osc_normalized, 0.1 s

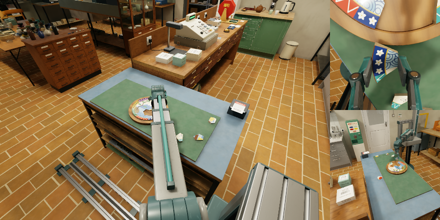R 446 -441 872, 0 0 -100, -26 -96 0, 42. Base. Camera 4 103 1601, 43 -60 -68, -81 -59 0

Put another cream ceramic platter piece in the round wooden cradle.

[0.038, -0.029, 0.000, 0.000, 0.002, 0.239, 0.25, 0.000, 0.000, 0.000]
